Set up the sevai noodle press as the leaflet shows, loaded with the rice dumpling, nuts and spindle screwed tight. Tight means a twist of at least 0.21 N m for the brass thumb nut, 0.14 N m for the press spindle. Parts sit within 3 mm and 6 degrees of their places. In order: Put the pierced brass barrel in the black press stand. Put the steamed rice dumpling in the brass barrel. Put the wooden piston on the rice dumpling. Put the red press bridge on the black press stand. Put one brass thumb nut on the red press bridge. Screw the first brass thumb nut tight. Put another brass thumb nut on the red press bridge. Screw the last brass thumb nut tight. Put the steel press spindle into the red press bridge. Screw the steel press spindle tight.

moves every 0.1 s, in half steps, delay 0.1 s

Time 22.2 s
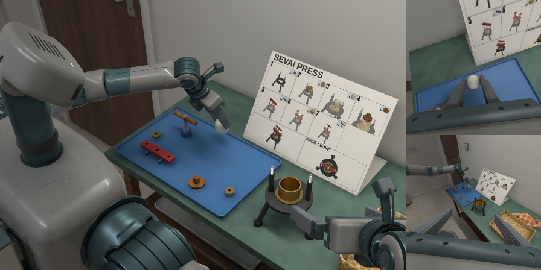C540 R551681405483558580598516509128e550714309 L506761572536589527560500420040e397710549

L532446437500510500500
L541434419500510500500
L546428411500512500500
L548424407500512500500
L549422405500514500500
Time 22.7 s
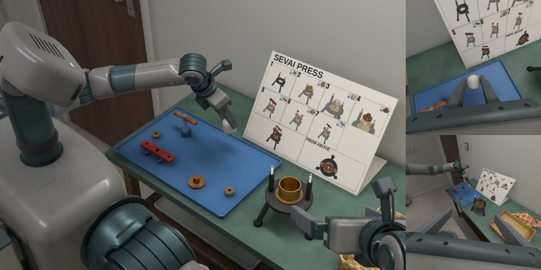C540 R551681405483558580598516509128e550714309 L513751559538589525555500417040e404708550

L549420405500514500500
L548422407500514500500
L548422407498514499500
L549422405498514499500
L549422405498514499500
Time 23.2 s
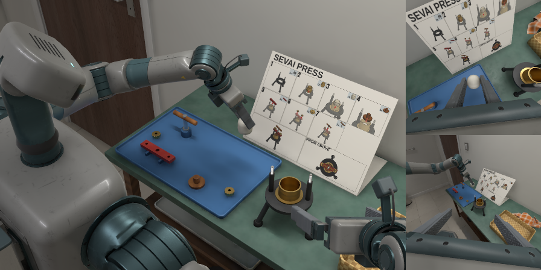C540 R551681405483558580598516509128e550714309 L524735539540589522547500412040e420702548

L548430401500514500500
L551440398500514500500
L553458394500514500500
L553478394500516500500
L551502399500516500500
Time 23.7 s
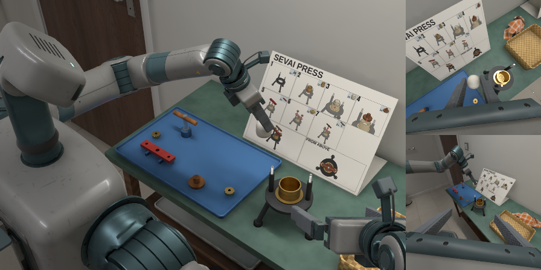C540 R551681405483558580598516509128e550714309 L535721518542589517537500407040e438696543

L549522405499514497500
L544540412499514497500
L539552419499512497500
L532554433500510500500
L525546445500508500500
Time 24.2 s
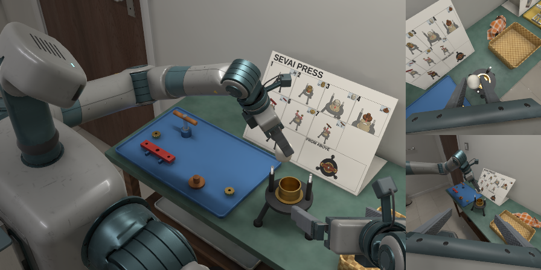C540 R551681405483558580598516509128e550714309 L546726498544589512527500404040e451698534

L515528467500506500500
hold
L500502496
hold
hold
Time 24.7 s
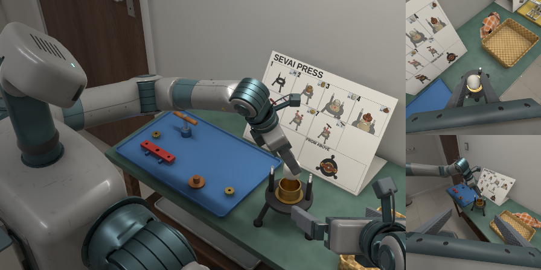C540 R551681405483558580598516509128e550714309 L549733490544589511523500403040e455702530

hold
L496516500
L496534500
L496546500
L496544500
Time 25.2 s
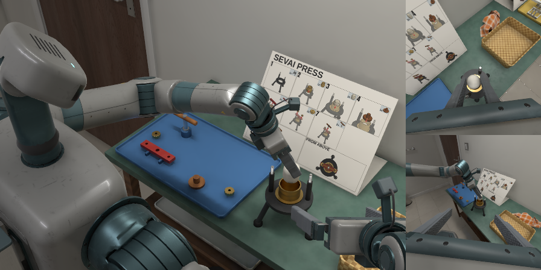C540 R551681405483558580598517509128e550714309 L549737490544589511523500403040e454703530

L496540499
L497534501
L498532499
L497530501
L496522500
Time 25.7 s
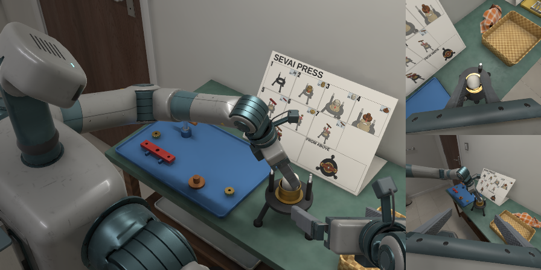C540 R551681405483558580598516509128e550714309 L549745490544589510523500403040e452708529

hold
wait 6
L496496500
hold
hold
L497498501500500500514
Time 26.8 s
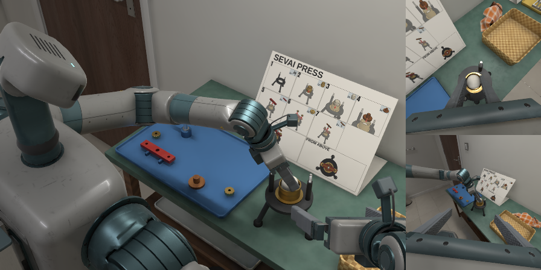C540 R551681405483558580598517509128e550714309 L549747490544589511523500403040e451710529

L497498501500500500510
hold
hold
L498482499
L496456499500496500500
L488428504499494502500
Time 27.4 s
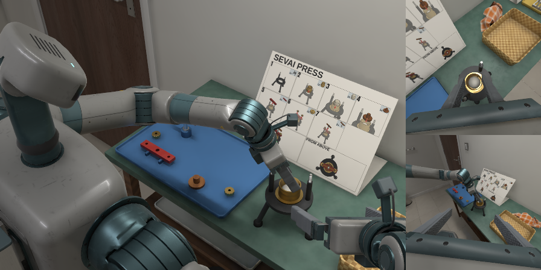C540 R551681405483558580598516509128e550714309 L549747491544589511523500403050e451710529

L472412513499490502500
L445420526499490504500
L414442542499488504500
L393476552499488504503e427484558
L385508555499488504500e410500558
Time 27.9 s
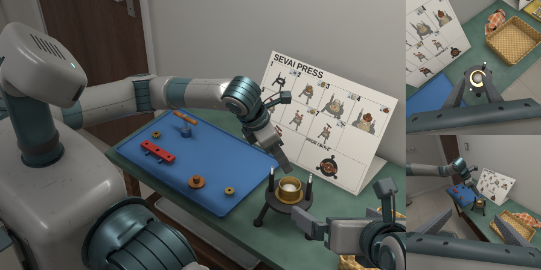C540 R551681405483557580598517509128e550714309 L542732494542590513529500404050e450702533

L390534555499488504496
L394552550498488506500
L399562547498488506500
L404568545498488506505
L405570543499490504500
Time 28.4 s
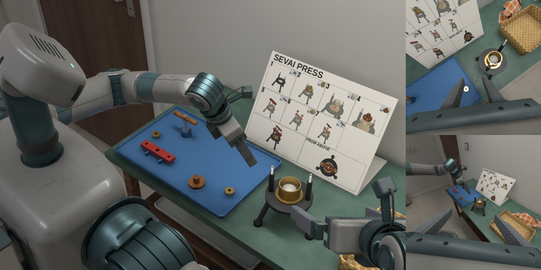C540 R551681405483557580598516509128e550714309 L519738506539591515538499407053e429706544

L407572544499490504500
L406572546499490504500
L406572546499490504500
L407570544499490504500
L407570544499490504503
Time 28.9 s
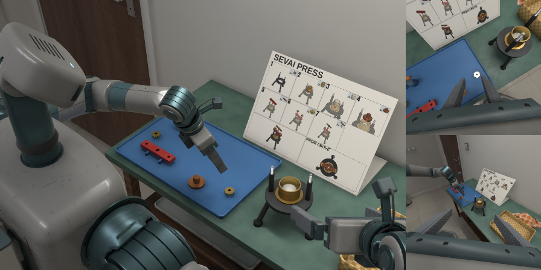C540 R551681405483557580598517509128e550714309 L499754516535592517545499411048e406713547

L414564540499490504500
L427554535499492504497
L448536523499494502500
hold
L488506504
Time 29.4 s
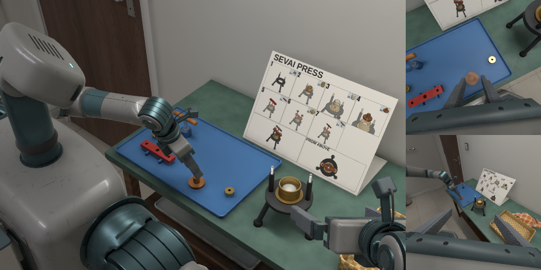C540 R551681405483558580598516509128e550714309 L483767524531593518551500414046e386716547

hold
hold
hold
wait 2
L506514502
L512530507e508508495
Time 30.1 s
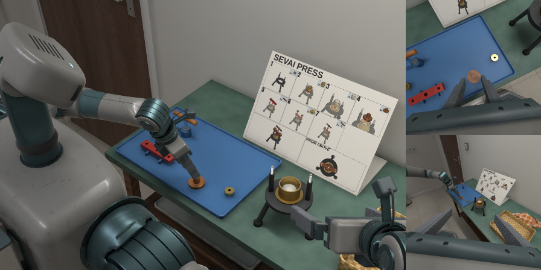C540 R551681405483558580598516509128e550714309 L482768524531593518551500414046e384716547

L514540507e509512493
L512538509e509512493
L509532505e507512494
L505524504
L503514503
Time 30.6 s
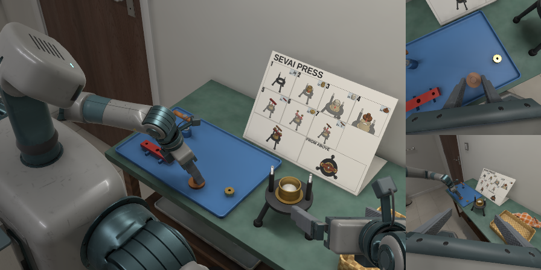C540 R551681405483558580598516509128e550714309 L485776526531593518551500414046e385718546

hold
hold
L498500499500500500464
hold
hold
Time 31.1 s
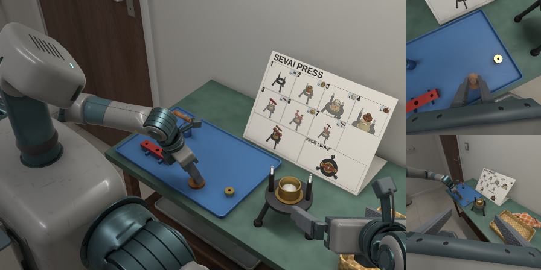C540 R551681405483558580598516509128e550714309 L485777526531593518551500414019e385719545

hold
L498494499
L499474497
L501452496
L506434496
L508430495
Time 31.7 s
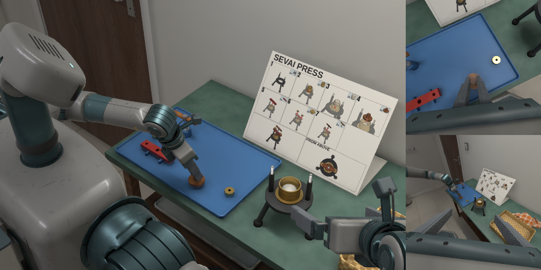C540 R551681405483558580598516509128e550714309 L486773526531593518551500414019e386718546

L507448494
hold
hold
hold
hold
L506474496500502500500
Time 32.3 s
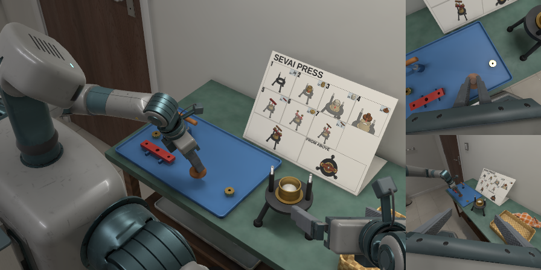C540 R551681405483558580598516509128e550714309 L487765525531593518551500414019e390714548

L514446492500504500500
L525412486500508500500
L528394483500510500500
L533382480500510500500
L536378477500510500500e572438519
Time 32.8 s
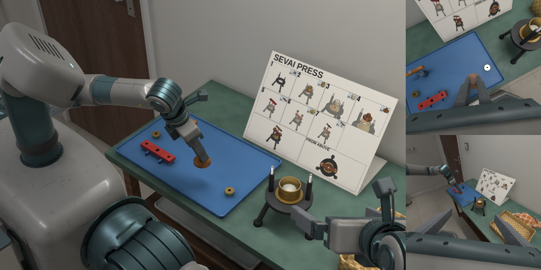C540 R551681405483558580598516509128e550714309 L491750523532593517547500412019e396710550

L544382474500512500500e582432514
L555388467500512500500e585410517
L571406458500514500500e599420505
L584422453500514500500e603416498
L596448444500514500500e608430485
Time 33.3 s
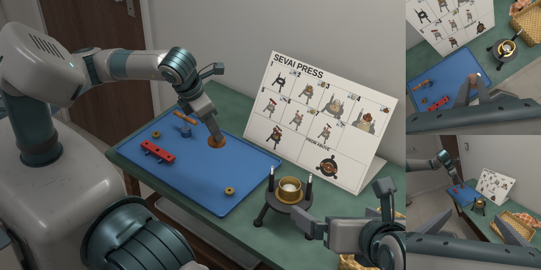C540 R551681405483558580598516509128e550714309 L503727516533593514539500408019e414694553

L604468441500512500500e611448473
L609484436499512497500
L611492437499512497500
L611496437499510497500
L611500437501510498500
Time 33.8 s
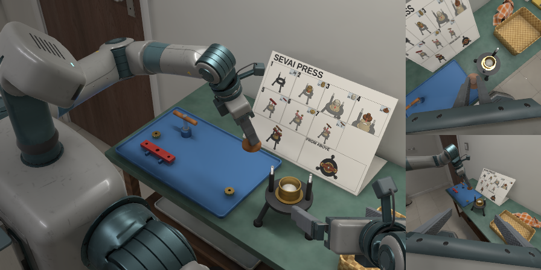C540 R551681405483558580598516509128e550714309 L527722503534594511531500405019e437684547

L606510439501510498500
L598524445501512496500
L573552459
L544576474
L519584490
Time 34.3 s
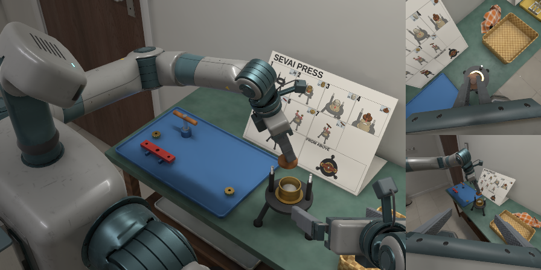C540 R551681405483558580598517509128e550714309 L547727491534594509524500403019e456684534

L503576497
L498550499
hold
hold
hold
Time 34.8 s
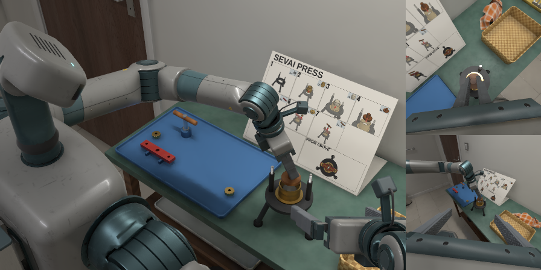C540 R551681405483558580598516509128e550714309 L549740490535593508523500403019e456692532

hold
hold
L495508502
L495520502
L495526502
L497524501
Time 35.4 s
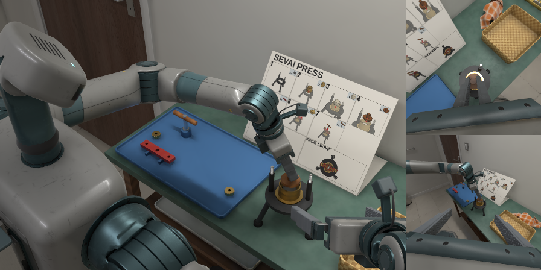C540 R551681405483558580598517509128e550714309 L549742490535593508524500403019e456694532

L497526501500500500500
L496528500
L496522500
hold
hold
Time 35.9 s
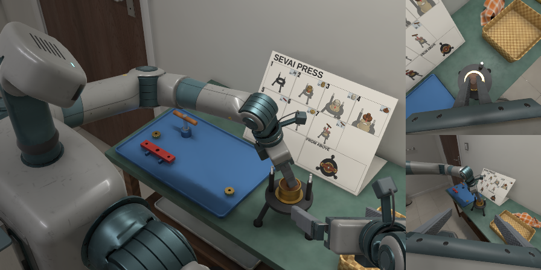C540 R551681405483558580598516509128e550714309 L549748491535593508524500403019e455697532

hold
L498498499500500500515
L498498499500500500509
hold
hold
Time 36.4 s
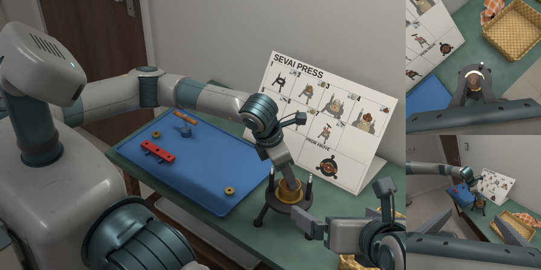C540 R551681405483558580598516509128e550714309 L549748491535593508524500403027e455697531

L496494500
L496468500499506502500
L493440502500512504500
L476418512502520507500
L453418527503524510504
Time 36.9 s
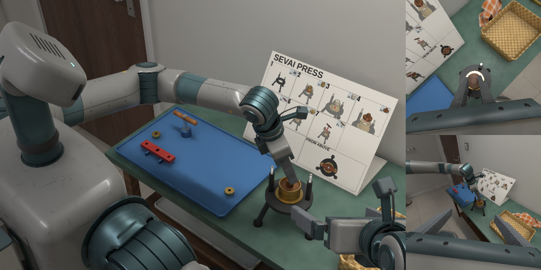C540 R551681405483558580598517509128e550714309 L548742491534594507519500402028e455694532

L424432548502526511500
L403454566502528511500
L388478577502526511500
L384496580502526511505
L386514577502526511500
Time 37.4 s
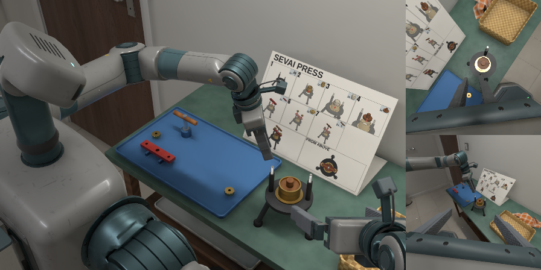C540 R551681405483557580598517509128e550714309 L531731503528596503500503400037e444685543

L389528574502528511500
L394538571502528511500
L397544570502528511505
L397550568502526511500
L400552567502526511500
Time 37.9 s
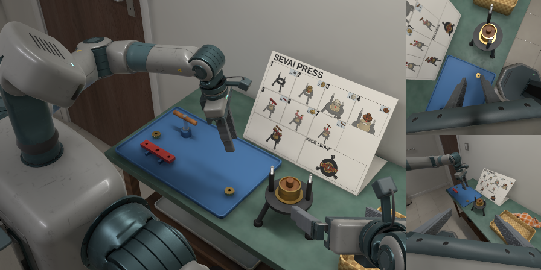C540 R551681405483557580598517509128e549714309 L509738519521598500479504402042e421686553

L400554567502524511500
L402554568502524511504
L402554568503524510500
L400554567503526510500
L400554567503526510500
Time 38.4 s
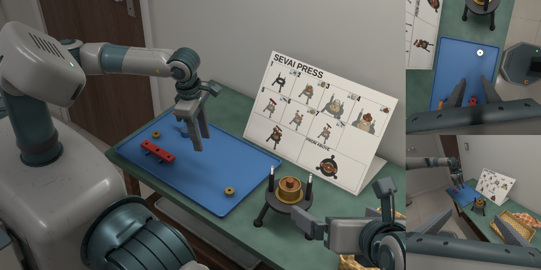C540 R551681405483557580598517509128e549714309 L488750534513599499461504408046e399689556

L400554567502526511505
L402554568502524511500
L402554568503524510500
L402554568505524510500e429494495
L405550565505524510503
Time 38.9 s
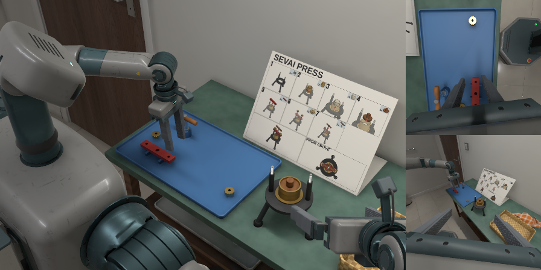C540 R551681405483558580598517509128e549714309 L468762548505600498444502417051e381690556

L419542557504520508500
L436534544502516507500
L460520528
hold
hold
